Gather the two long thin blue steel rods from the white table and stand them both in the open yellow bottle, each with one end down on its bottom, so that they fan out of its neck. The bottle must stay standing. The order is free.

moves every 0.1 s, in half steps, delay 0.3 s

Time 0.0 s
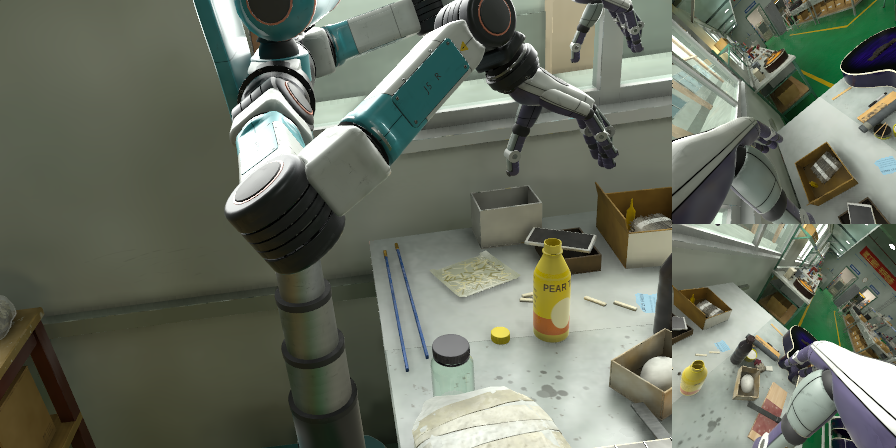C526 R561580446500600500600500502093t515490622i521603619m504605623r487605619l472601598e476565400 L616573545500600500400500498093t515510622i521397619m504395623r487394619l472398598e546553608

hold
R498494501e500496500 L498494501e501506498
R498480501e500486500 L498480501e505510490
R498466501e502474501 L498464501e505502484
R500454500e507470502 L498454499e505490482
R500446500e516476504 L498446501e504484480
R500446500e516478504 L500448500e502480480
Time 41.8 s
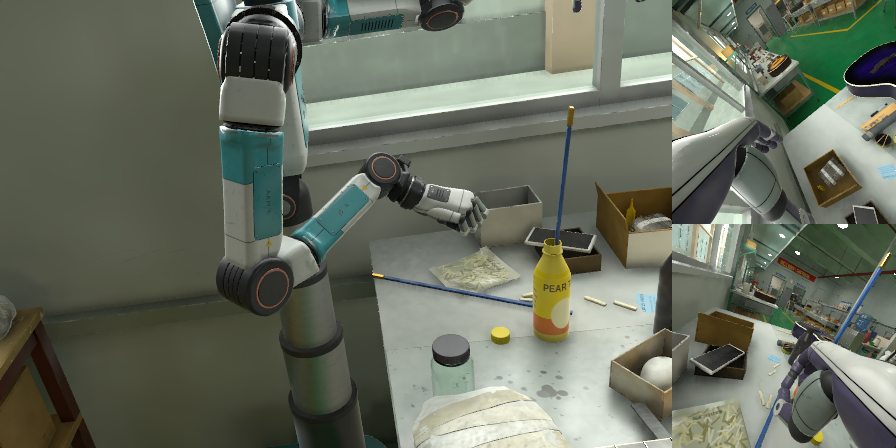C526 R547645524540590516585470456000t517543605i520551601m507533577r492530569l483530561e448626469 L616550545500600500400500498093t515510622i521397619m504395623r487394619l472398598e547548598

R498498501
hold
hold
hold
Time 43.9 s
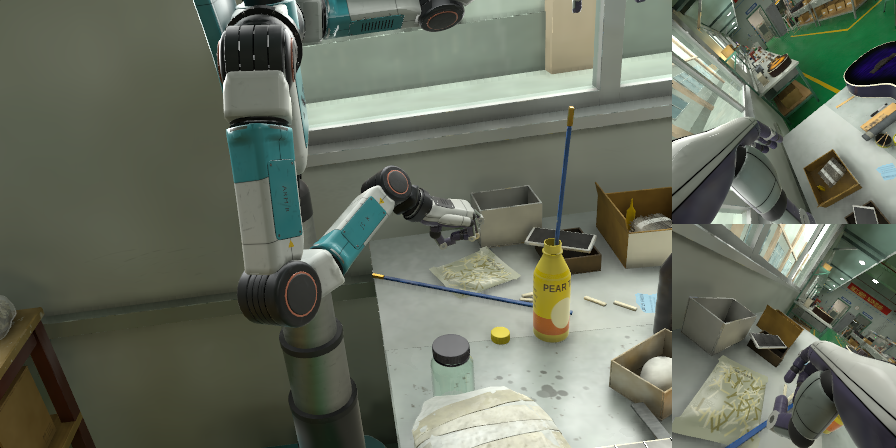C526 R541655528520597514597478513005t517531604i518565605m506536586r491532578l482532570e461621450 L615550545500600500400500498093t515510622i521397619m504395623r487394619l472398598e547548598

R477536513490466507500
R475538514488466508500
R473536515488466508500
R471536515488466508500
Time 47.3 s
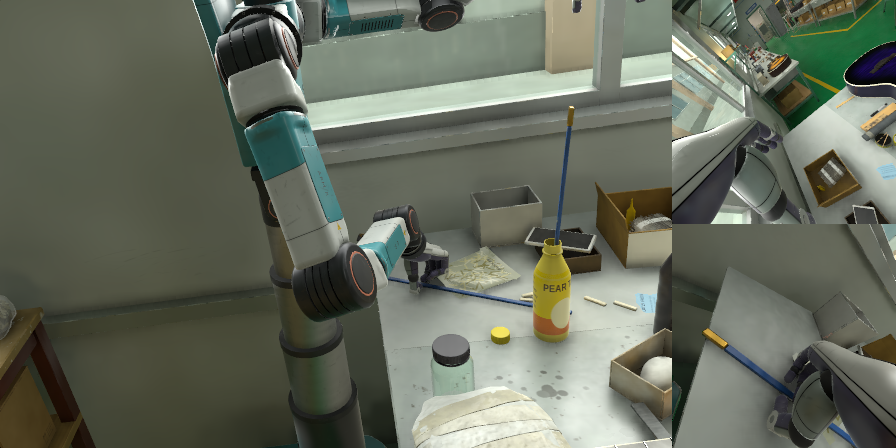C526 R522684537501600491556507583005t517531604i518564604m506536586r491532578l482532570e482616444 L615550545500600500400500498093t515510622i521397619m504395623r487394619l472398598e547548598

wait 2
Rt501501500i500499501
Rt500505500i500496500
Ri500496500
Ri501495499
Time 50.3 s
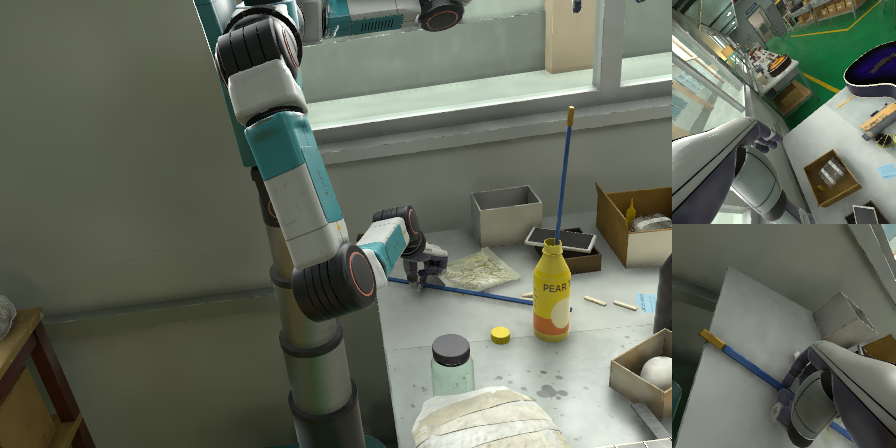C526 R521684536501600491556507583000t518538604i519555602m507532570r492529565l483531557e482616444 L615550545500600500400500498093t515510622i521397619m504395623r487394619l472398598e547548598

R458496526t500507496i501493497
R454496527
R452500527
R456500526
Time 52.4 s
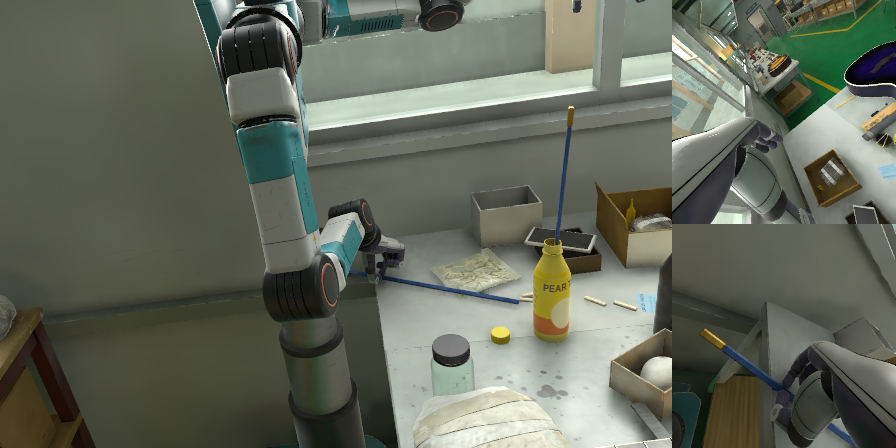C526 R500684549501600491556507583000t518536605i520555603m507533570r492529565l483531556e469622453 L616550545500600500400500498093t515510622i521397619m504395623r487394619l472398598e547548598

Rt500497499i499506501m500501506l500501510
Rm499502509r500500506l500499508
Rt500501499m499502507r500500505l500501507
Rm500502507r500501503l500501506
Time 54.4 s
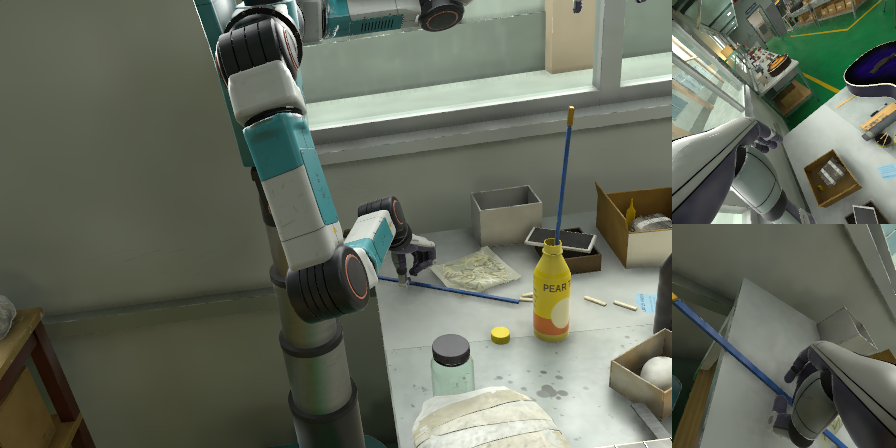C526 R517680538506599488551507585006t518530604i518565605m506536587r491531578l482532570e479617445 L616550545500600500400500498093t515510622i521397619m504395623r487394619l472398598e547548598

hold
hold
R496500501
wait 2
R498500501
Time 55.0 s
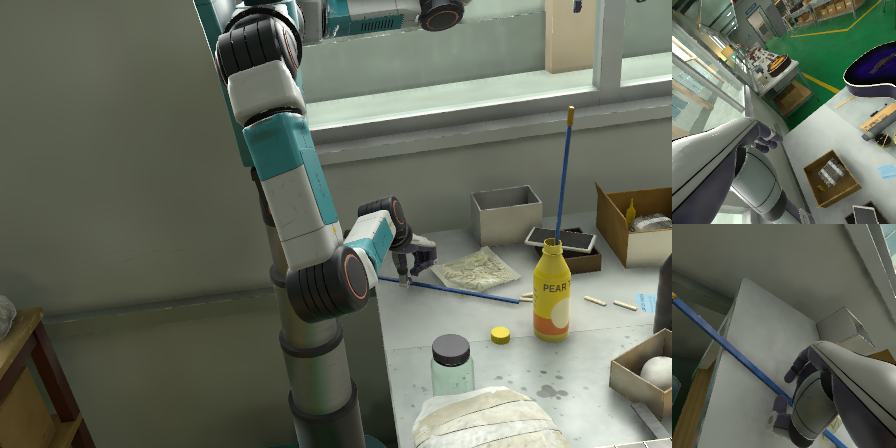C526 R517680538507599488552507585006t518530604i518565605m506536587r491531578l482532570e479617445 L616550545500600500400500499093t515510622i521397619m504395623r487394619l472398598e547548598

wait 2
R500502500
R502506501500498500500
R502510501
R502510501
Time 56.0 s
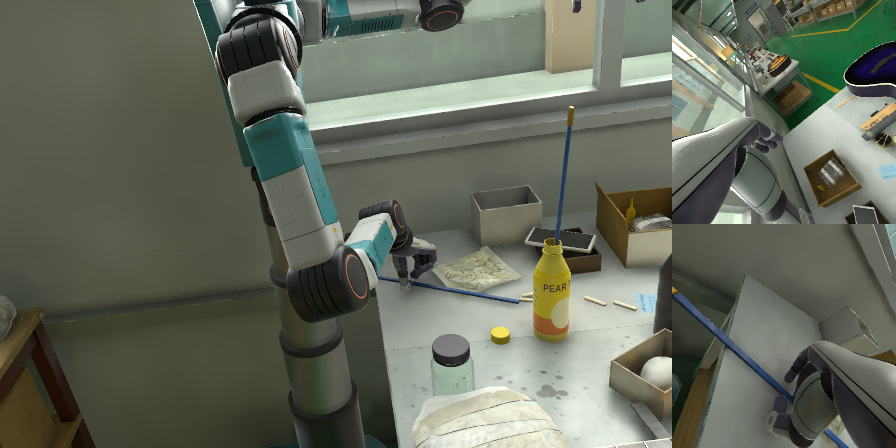C526 R517683539507599488551507586006t518530604i518565605m506536587r491531578l482532570e480617446 L615550545500600500400500498093t515510622i521397619m504395623r487394619l472398598e547548598

R499510498
R498498499
Ri499502502
hold
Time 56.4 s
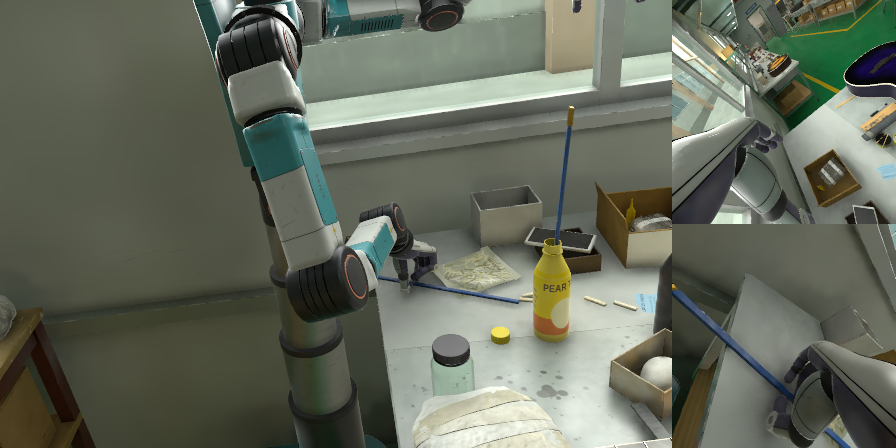C526 R517684539507599488551506586006t518530604i518564604m506536587r491531578l482532570e479618446 L615550545500600500400500498093t515510622i521397619m504395623r487394619l472398598e547548598

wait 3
Rt499503500i500498500
R499500498t500505500i501495499
hold
R500500500t500503500i501495499
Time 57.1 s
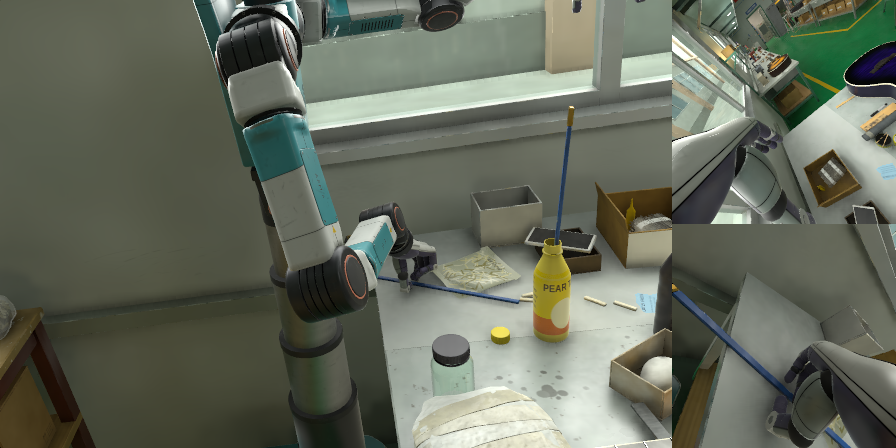C526 R517684539507599488551507586006t518530604i518565605m506536587r491531578l482532570e479618446 L615550545500600500400500498093t515510622i521397619m504395623r487394619l472398598e547548598

Rt500502500i501496499
Rt500502500i501496499
R500500500t500503500i500496499 L500500500
Rt500503500i500496499 L501500502
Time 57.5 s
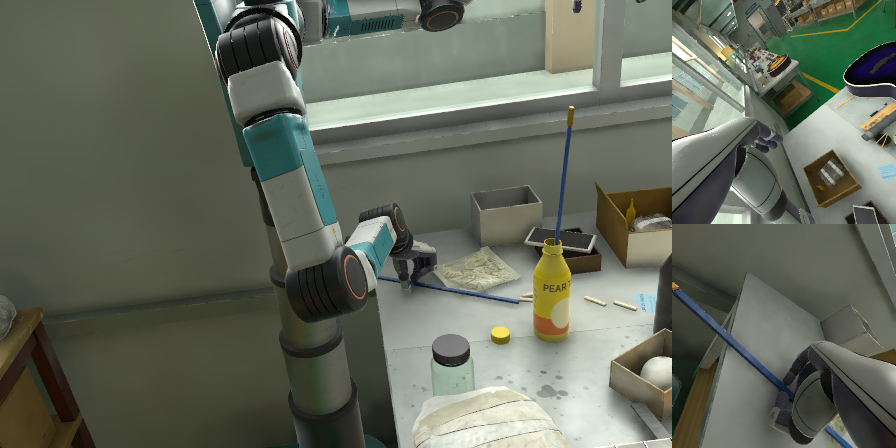C526 R517684539507599488551507586000t518534604i519560604m506536587r491531578l482532570e479618446 L616550545500600500400500499093t515510622i521397619m504395623r487394619l472398598e547548598

R500500500t500501499i500499499
R502506499t501503497i501497498m500499498r500500498l501500499
R502510499t501504497i501496498m500499497r500499497l501500498
R499510498t500504498m500499496r500499496l501500497
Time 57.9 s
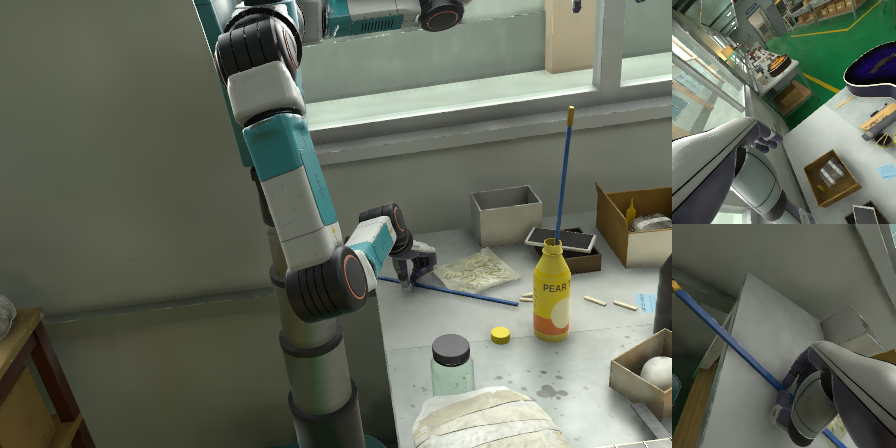C526 R517684539507599488551507586000t518537605i519556603m506536587r491531578l482532570e479618446 L615550545500600500400500498093t515510622i521397619m504395623r487394619l472398598e547548598

R499512498m500499497
R499512498t500504499i501495498m500499497r500499497l501499498
R499512496t500505498m500499497r500500497l501499498
R499514496t500506497i501494497m500499497r500500497
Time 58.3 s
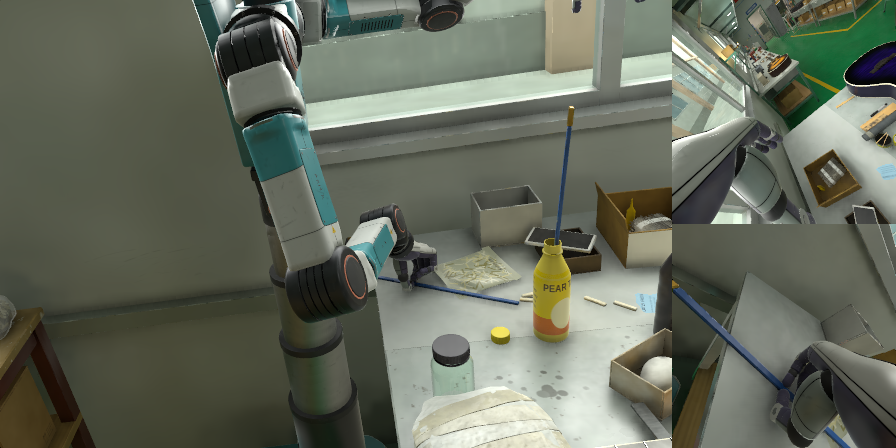C526 R517685539507599488551506586000t518537603i520556602m506535583r491530575l482532567e479618446 L615550545500600500400500498093t515510622i521397619m504395623r487394619l472398598e547548598

hold
Rt500507496i500493497m500500498r500500497l501500499
hold
Rt500508496i501492497m500500498r500500496l501500498
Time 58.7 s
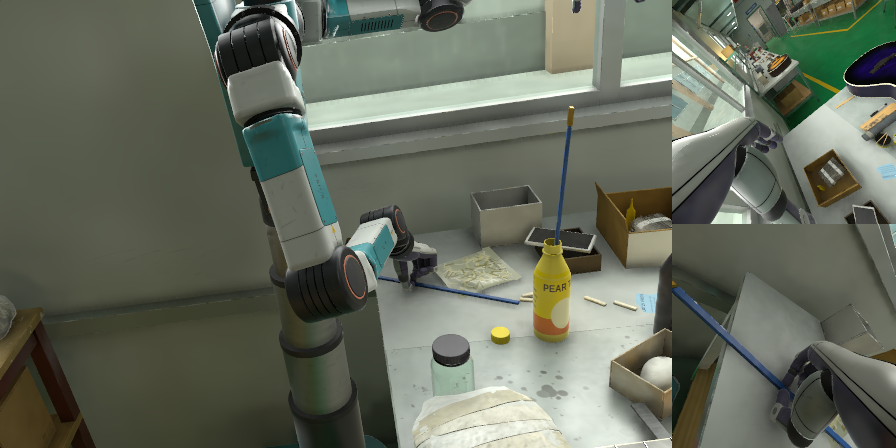C526 R517685539507599489551506586000t518538603i520555602m506534580r491530573l482531565e479618446 L615550545500600500400500498093t515510622i521397619m504395623r487394619l472398598e547548598

hold
Rt501509495i502491496m500499498r500500497
R500500500500500500500
R499500498498500501500t501511494i502490495m500499498r500500497l501500499
R499500496
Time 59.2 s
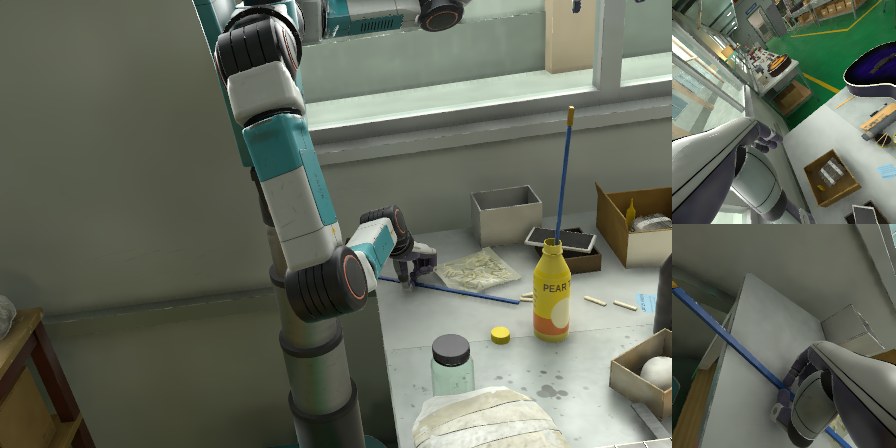C526 R517685539507599489551506586000t518538603i520556602m506534578r492530570l482531562e479618446 L615550545500600500400500498093t515510622i521397619m504395623r487394619l472398598e547548598

R499496496t501512492i502489493m500500498r500500497l501500499
R499488498 L500498500
R501478502t501515490i502488492m500500498r500500497l501500499
R499468504500502500500
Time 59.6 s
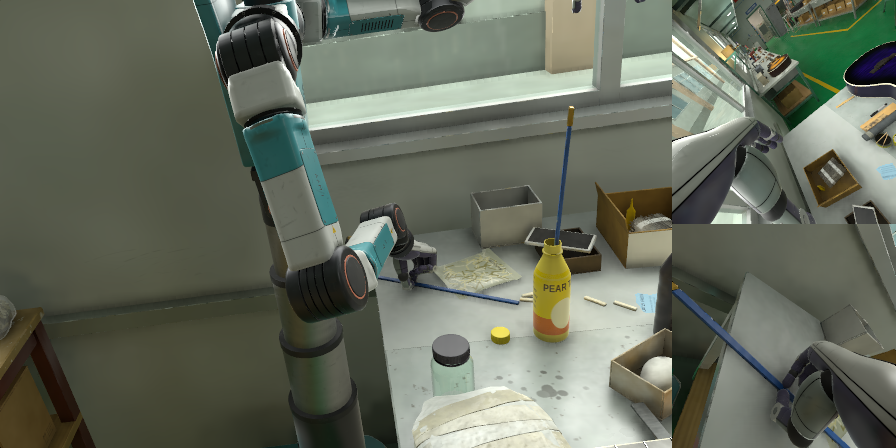C526 R517684539507599488551507586000t518538604i520555602m507533576r492530568l483531561e479618446 L615550545500600500400500498093t515510622i521397619m504395623r487394619l472398598e547548598

R500460506500508500500t502517487m500500498r500500497l501500499
R501454510500516500500
R504450511500520500500t502519484i501493497m500500498r499500497l501500499
R506450513500524500500t502518487i501493498
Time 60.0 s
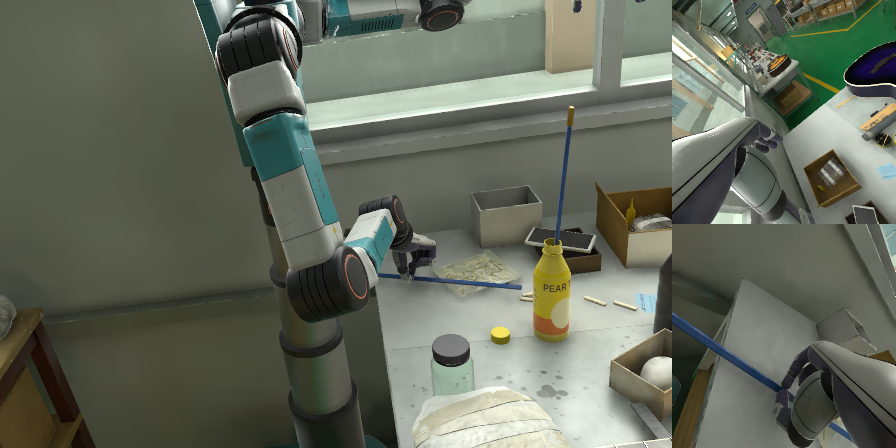C526 R517679539507599488552507585000t518537606i521551600m507533574r492530566l483531559e480617446 L616550545500600500400500498093t515510622i521397619m504395623r487394619l472398598e547548598

R506456513502528499500t502519486i501492497
R509460510506530498500i502491495m500500499r500500498
R506476505506522498500t502515490i501496499
R502492501t501513491i500497500m500500501r500500499l501500502
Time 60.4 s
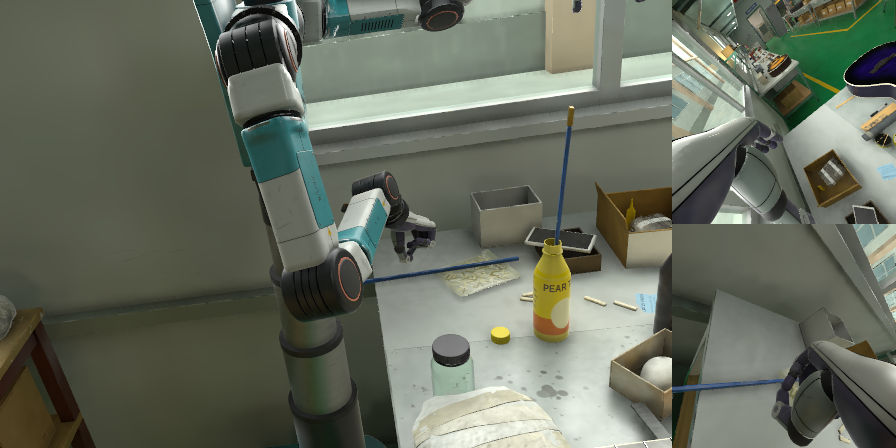C526 R518668542505599488566506575000t518539606i521548597m507533572r492529565l483530558e477620449 L615550545500600500400500498093t515510622i521397619m504395623r487394619l472398598e547548598

Rt501514491m500500503r499500501l501501503
R500500500500500500500t501512491i500497499m500500504r499500502
Rt501510493i500499500m500500504r499500502l501501504
Rt501508495i500501502m500501504r500500503l501500504
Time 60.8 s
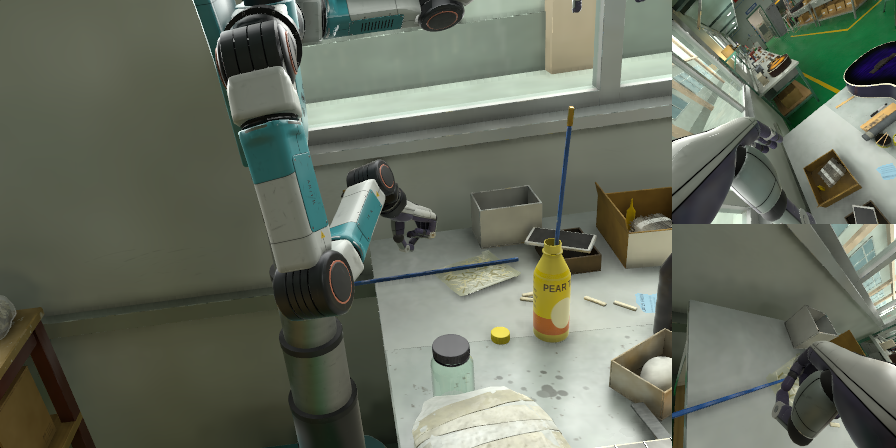C526 R519664543504599490575504566000t518539606i521548599m507533572r492529565l483530558e474622452 L615550545500600500400500498093t515510622i521397619m504395623r487394619l472398598e547548598

Rt501509494i500499501m500501504r500500503l501500504
Rt501511492i500497499r500500501
Rt501510493i500498500m500500501
Rt501509494
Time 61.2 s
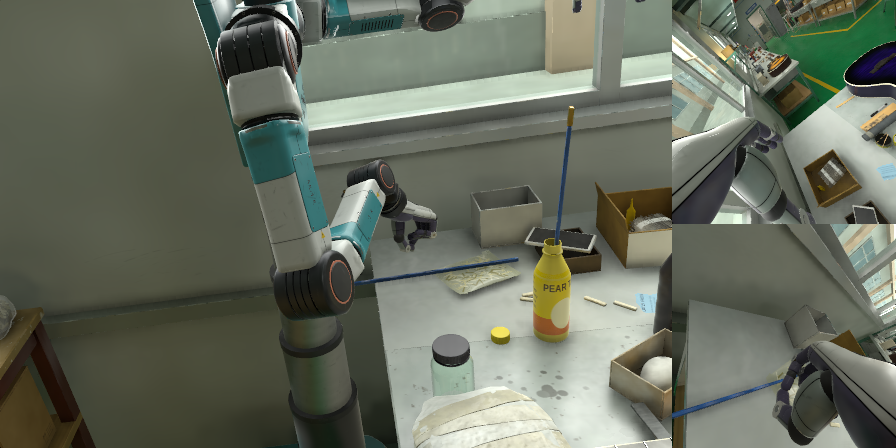C526 R519664543504599490575504566000t517540606i521549599m507533577r492529569l483531562e474622453 L616550545500600500400500498093t515510622i521397619m504395623r487394619l472398598e547548598

hold
Ri499499500
Rt501508494m500500501r499500500
Rt501509494l501501502
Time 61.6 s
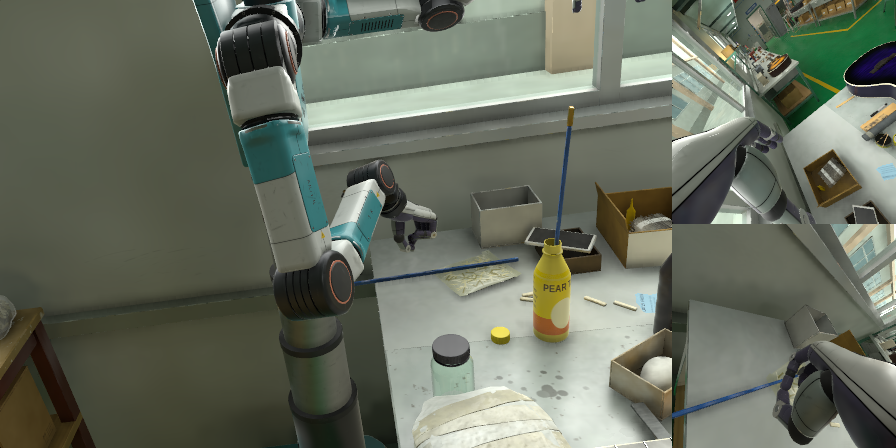C526 R519664543504599490575504566000t517540606i522549599m507534578r492530570l483531563e474622453 L615550545500600500400500498093t515510622i521397619m504395623r487394619l472398598e547548598

Rt502512491i501495498m500500499r500500499l501501501
Rr500500498l501500500
hold
Rt501510493i500497499
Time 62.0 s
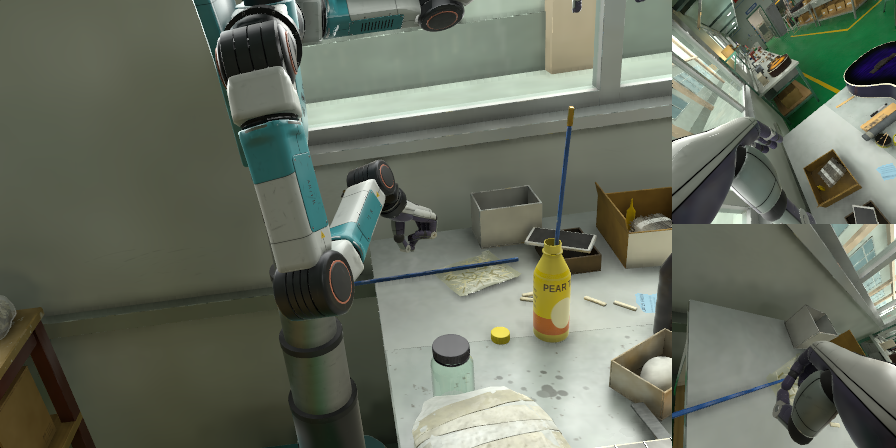C526 R519664543504599490575504566000t517540606i521550600m507534579r491530571l483531563e474622453 L615550545500600500400500498093t515510622i521397619m504395623r487394619l472398598e547548598

hold
hold
hold
Rr500500499
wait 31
R499504502500494500500t501508494i500499500m500500502r499500500l500501502
R497510505500488500500t501501497i499506503m500501505r500501503l500501504
R499514504498482501500t500493499i497513505m500502508r500501506l500501505
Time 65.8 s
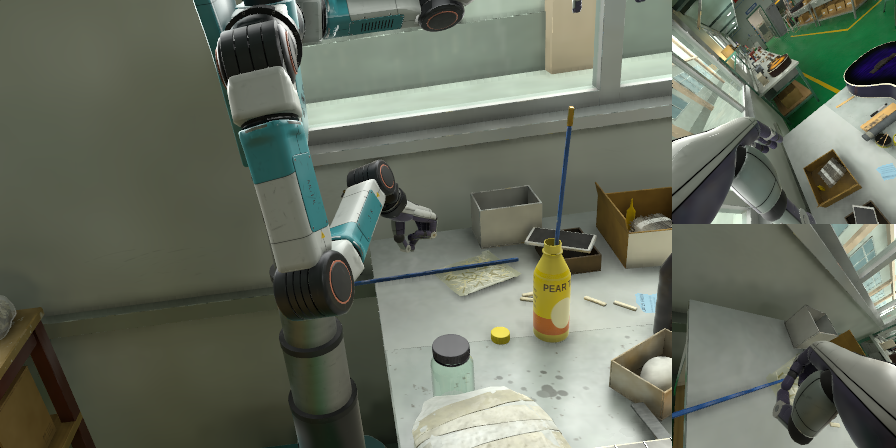C526 R519664543504599490575504566000t517540606i521550600m507534578r492530570l483531563e474622453 L615550545500600500400500498093t515510622i521397619m504395623r487394619l472398598e547548598

R498516507498474501500t500489499i497515505m500501503l500501504
R499518509499468498500m500501503r499501504
R498518507500466500500m499501503l500501502
R498518507498464501500t500499499l500501503
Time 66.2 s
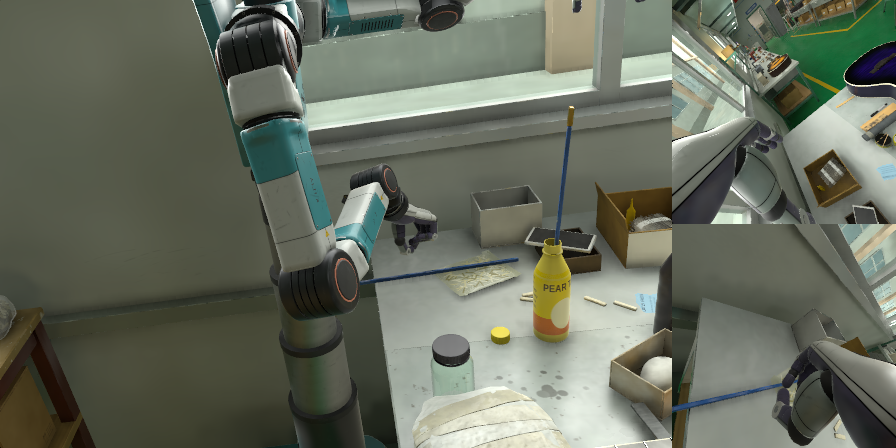C526 R519666544505599490567505574000t517538605i519558603m507535584r492531575l482531567e476621452 L615550545500600500400500498093t515510622i521397619m504395623r487394619l472398598e547548598

R500518506498464501500t500500499
R499518504498464501500
R499518504498466501500
R499518504500468500500
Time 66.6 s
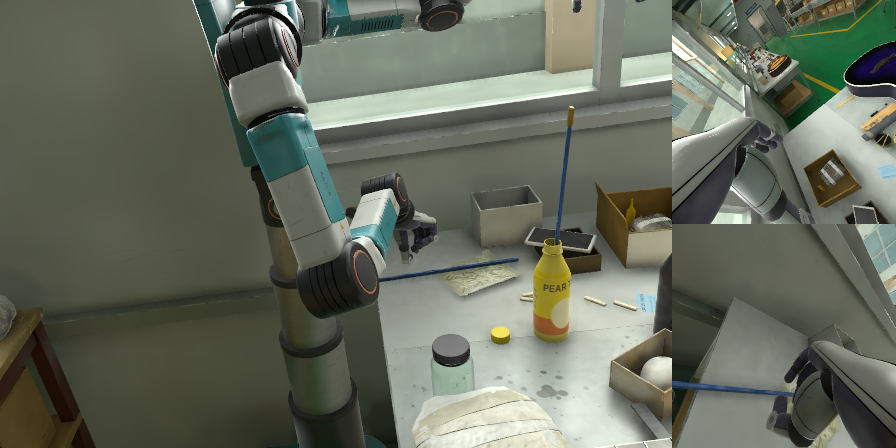C526 R519671546508599490545505589006t517530605i518565605m506536587r491532578l482532569e483618449 L615550545500600500400500498093t515510622i521397619m504395623r487394619l472398598e547548598

R499516504500470500500
R499516502498476501500
R499516502500482500500
R499516502500488500500
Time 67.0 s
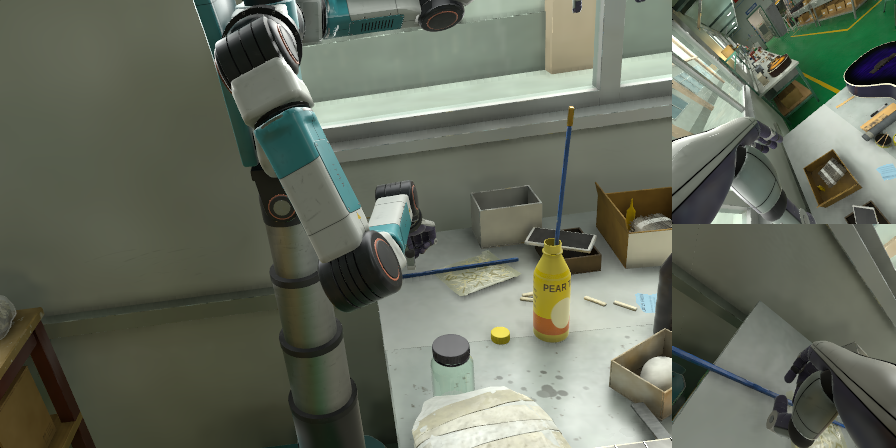C526 R519675547511599491520506598005t517530604i518566605m506536587r491532578l482533570e492615448 L615550545500600500400500498093t515510622i521397619m504395623r487394619l472398598e547548598

R500516500500494500500
hold
R498502501
hold
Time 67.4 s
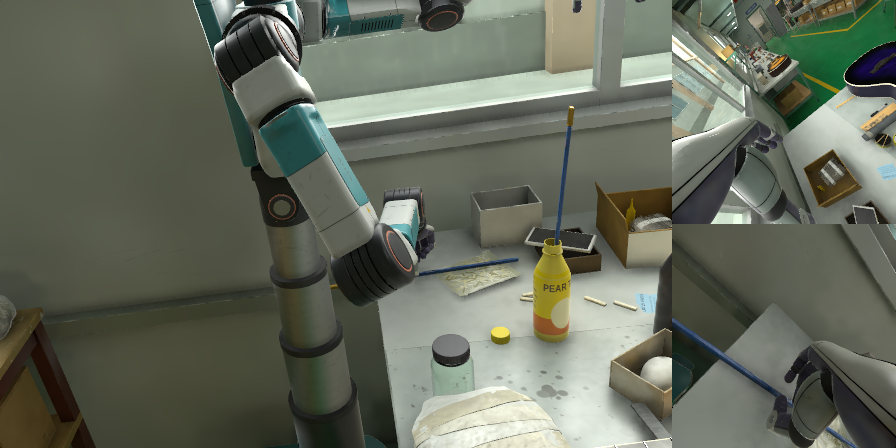C526 R519679547512599492508507599005t517530604i518566605m506536587r491532578l482533570e496613449 L615550545500600500400500498093t515510622i521397619m504395623r487394619l472398598e547548598

hold
R500500500
R500504500
R500508500
R498510501
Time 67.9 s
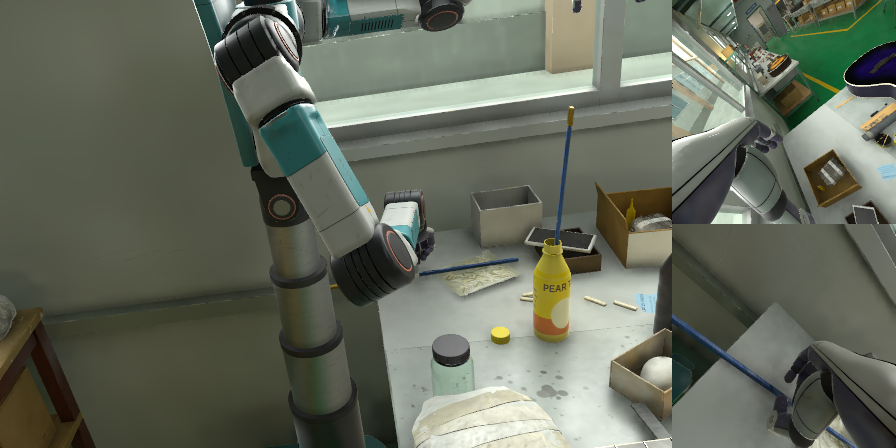C526 R519680547512599492507507600005t517530604i518566605m506536587r491532578l482533570e496613449 L615550545500600500400500498093t515510622i521397619m504395623r487394619l472398598e547548598

R498510501
R498510501
R500510500
R500510500
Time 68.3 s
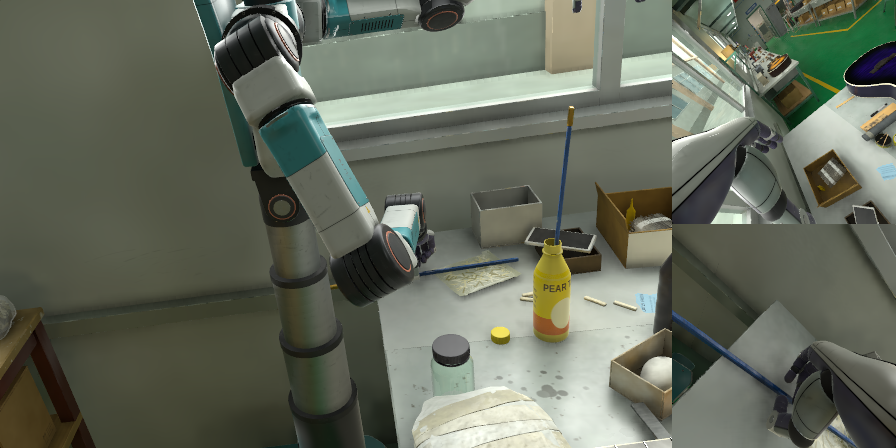C526 R519682547512599492507507599005t517530604i518566605m506536587r491532578l482533570e496614449 L615550545500600500400500498093t515510622i521397619m504395623r487394619l472398598e547548598

R498510501
R498510501
R499512498
R500498500
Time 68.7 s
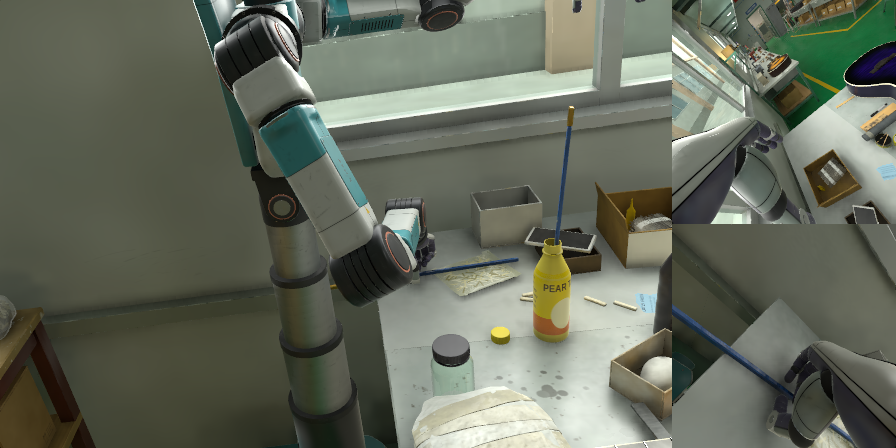C526 R519684547512599492507507600005t517530604i518565605m506536587r491532578l482533570e496614450 L615550545500600500400500498093t515510622i521397619m504395623r487394619l472398598e547548598

R497498497
R499500498
hold
hold
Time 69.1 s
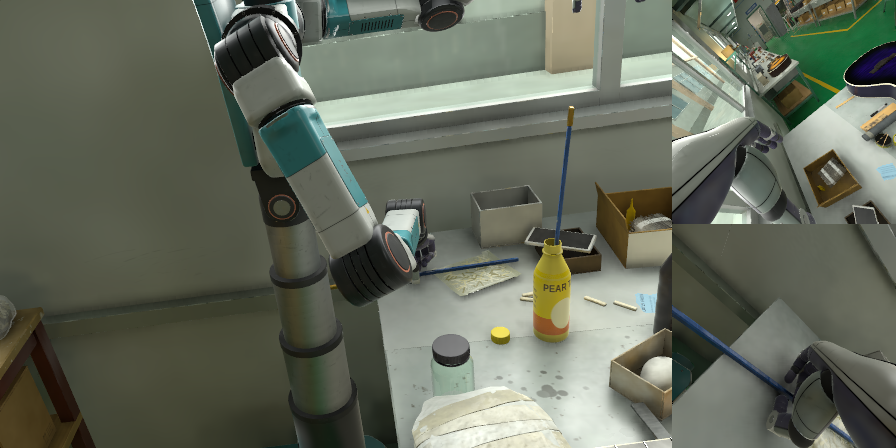C526 R519684548512599493507506600005t517530604i518564604m506536587r491532578l482533570e496614450 L615550545500600500400500498093t515510622i521397619m504395623r487394619l472398598e547548598

hold
R499500498t500501500i500499501
R499500496t500505500i500496500
hold
Ri501495499
Rt500502500i501495499
Ri501495499
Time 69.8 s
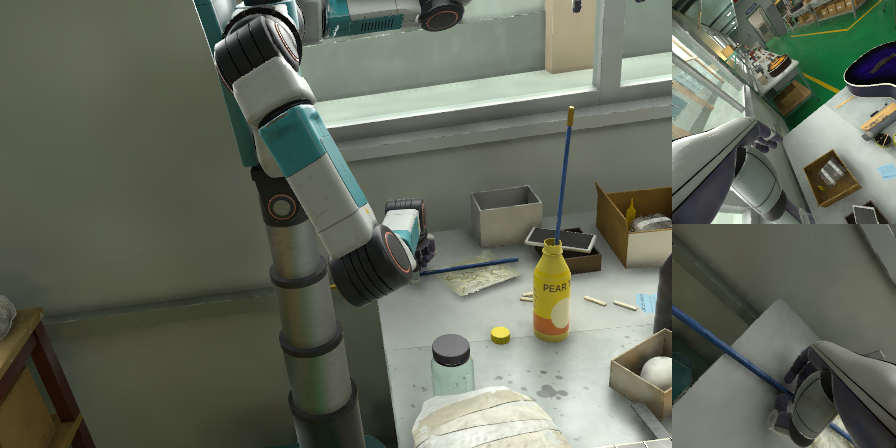C526 R519684547512599492507507599002t517533604i518563605m506536587r491532578l482533570e496614450 L615550545500600500400500498093t515510622i521397619m504395623r487394619l472398598e547548598

Rt500502500i500496499
Rt500503500i500496499
Rt500503500i500496499
R500502500i500499500
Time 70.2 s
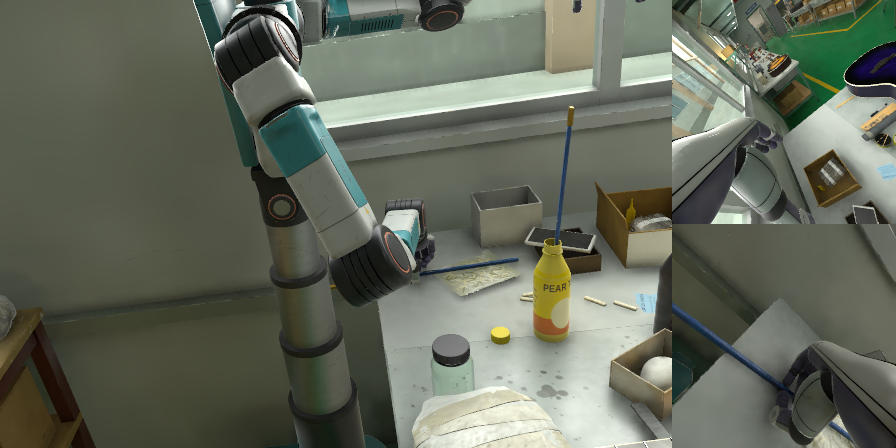C526 R519684547512599492507507599000t517536604i519558604m506536587r491532578l482533570e496614450 L615550545500600500400500498093t515510622i521397619m504395623r487394619l472398598e547548598

R500508500t501505496i501495496m500500498r501499498l501500500
R500512500t502511492i503489492m501498496r501499496l501499497
R499514498t502516488i503486489m501498496l501499496
R499512496t502515490i503487492m500498496r500499496l501499496
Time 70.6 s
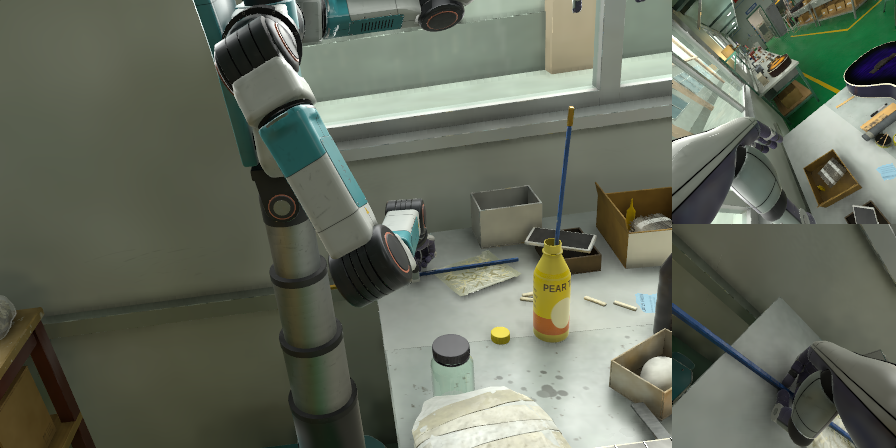C526 R519684547512599493507507600000t517538605i519556603m506536587r491532578l482533570e496614450 L615550545500600500400500498093t515510622i521397619m504395623r487394619l472398598e547548598

R499512496t503516491m500498496r500499496l501499496
R499514496m500498496r500499496l501500496
Rm500499496r500499496l501500496
Rt502516491i503487492m500499496r500499496l501500496
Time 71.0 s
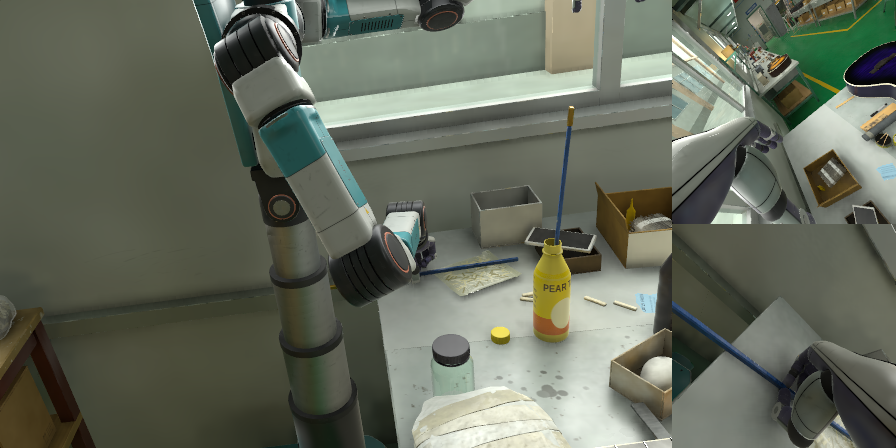C526 R519685548512599493507506600000t518539602i520554600m507534583r492531575l483532566e495615450 L615550545500600500400500498093t515510622i521397619m504395623r487394619l472398598e547548598

Rm500499496r500499496l501500496
R499516496m500499496r500499496l500500497
Rm500499496r500499496l500500498
Rm500500497r500500496
hold
Rm500501498r500500497
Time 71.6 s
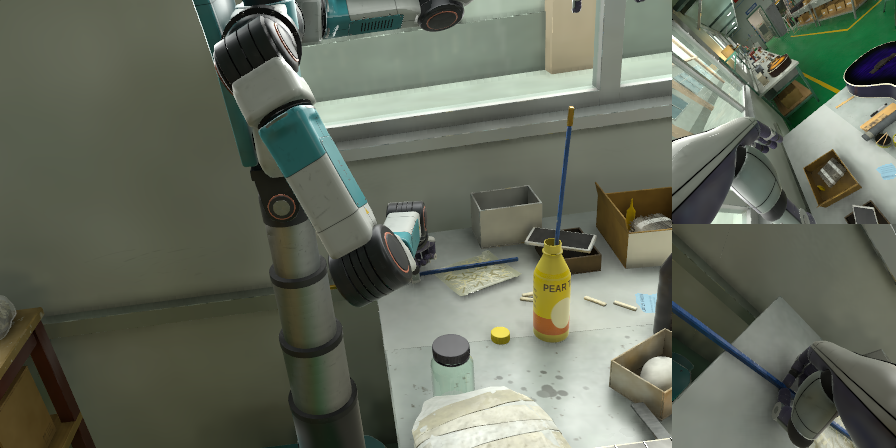C526 R519685548512599493507506600000t517539602i520553600m507531574r492529567l483531558e496615450 L615550545500600500400500498093t515510622i521397619m504395623r487394619l472398598e547548598

hold
hold
Rm500500498
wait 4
R502502499
hold
R502498499
R502492499
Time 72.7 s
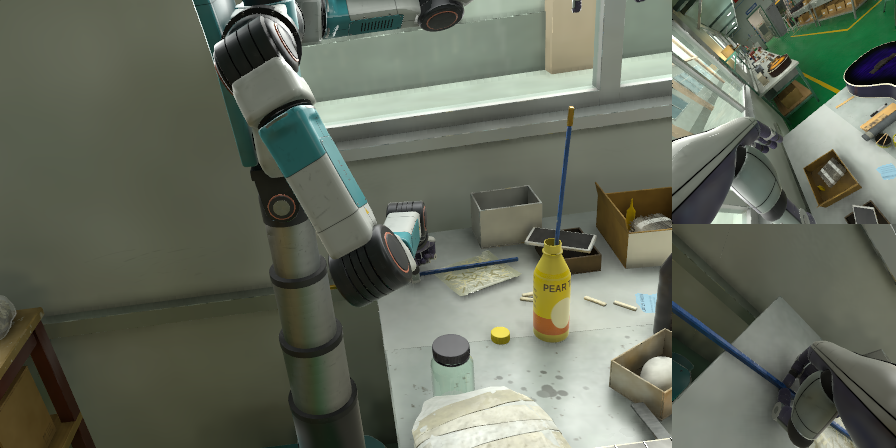C526 R519685548512599493507506600000t517539602i520554601m507532570r492528565l483531557e496615450 L615550545500600500400500498093t515510622i521397619m504395623r487394619l472398598e547548598

R502490501500504500500i503486489
R503486503500506500500
R501484504500508500500
R501482504500510500500
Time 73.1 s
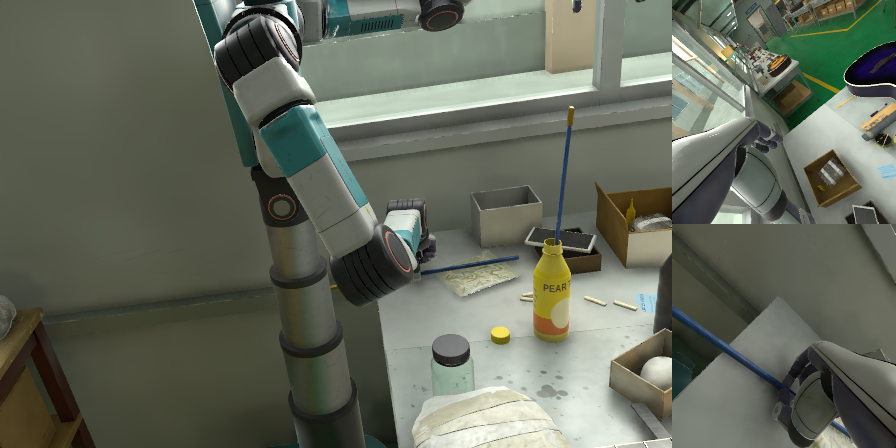C526 R520684547512599492508507599000t517539603i520554602m507532570r492528565l483531557e496614450 L615550545500600500400500498093t515510622i521397619m504395623r487394619l472398598e547548598

R501480504500514500500
R501478502500516500500
R501478502499520498500
R502478501499524498500
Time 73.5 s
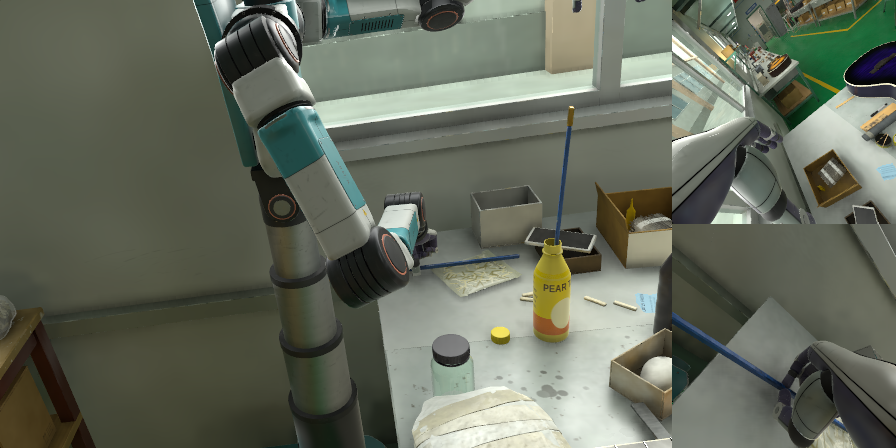C526 R520681548511599492515507599000t517539603i520554602m507532570r492528565l483531557e494615450 L615550545500600500400500498093t515510622i521397619m504395623r487394619l472398598e547548598

R501478502500528500500
R501480502500532500500
R502482499500534500500
R502482499500536500500
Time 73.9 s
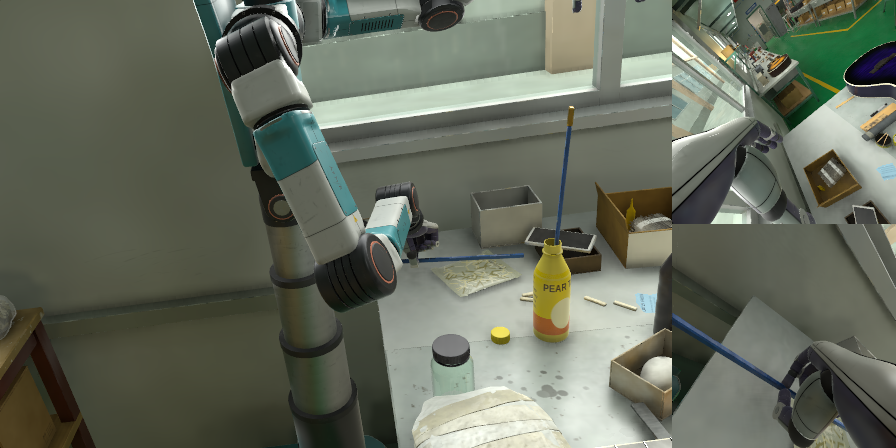C526 R521676548510599490531507595000t517539603i520554602m507532570r492528565l483531557e490617451 L615550545500600500400500498093t515510622i521397619m504395623r487394619l472398598e547548598

R502482499498536499500
R504482499499536498500
R506484498502536499500
R505484496504536499500
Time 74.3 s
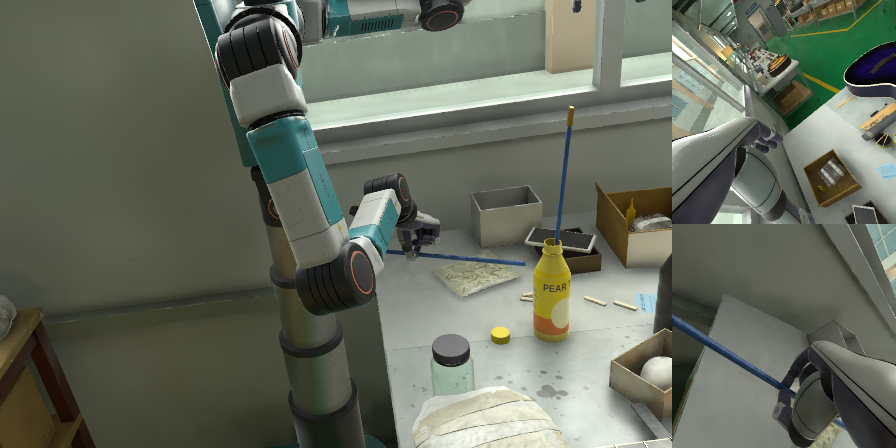C526 R521672548506599488555507583000t517539603i520554602m507532570r492528565l483531557e482621454 L615550545500600500400500498093t515510622i521397619m504395623r487394619l472398598e547548598

R505484496508534498500
R507484496511534495500e469506509
R508484493511534495500
R508482493513534494500
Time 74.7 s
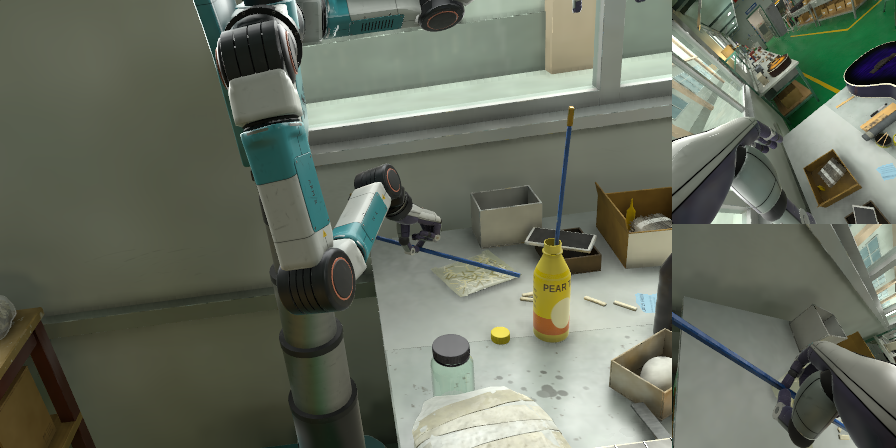C526 R522669548503599488574505567000t517539603i520554602m507532570r492528565l483531557e474624459 L616550545500600500400500498093t515510622i521397619m504395623r487394619l472398598e547548598

R507480496513534494500
R509480495512534492500
R511478495512532492500
R512476492514532491500
